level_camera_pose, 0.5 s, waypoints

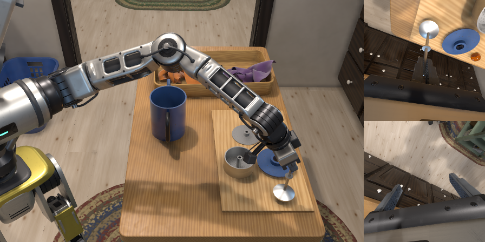R -498 649 191, 0 100 0, 74 0 67, 110. L 309 775 685, 49 87 10, -20 0 98, 7. Base. Camera 926, 1 67 74, 100 -2 0
R375662298500600500574500567110 L577694421549587510480500598007 B500500500

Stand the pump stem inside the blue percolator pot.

L549669446541587528444499583000
